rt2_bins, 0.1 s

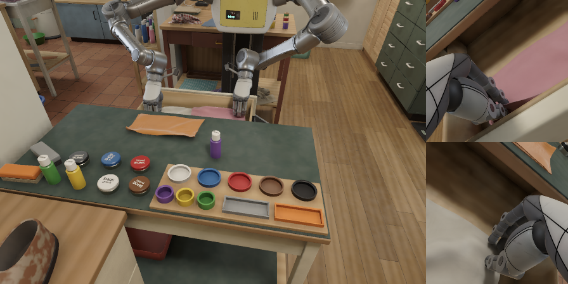R 542 -326 709, -5 0 -100, 100 -5 -5, 18, tips 16 33 134, 25 68 135, 6 68 135, -11 68 131. L 475 20 716, 0 0 -100, -100 4 0, 0, tips 17 -43 136, 26 -56 136, 6 -56 136, -11 -52 132. Base. Camera 1506 62 1376, -77 -11 -63, -15 99 0

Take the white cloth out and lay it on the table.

0 128 128 125 128 128 128 188 128 128 128 128 128 128 128 128 128 128 128 128 128 128 128 128 128 128 255 128 128 128 128 128 128 128 128 128 128 128 128 128 128 128
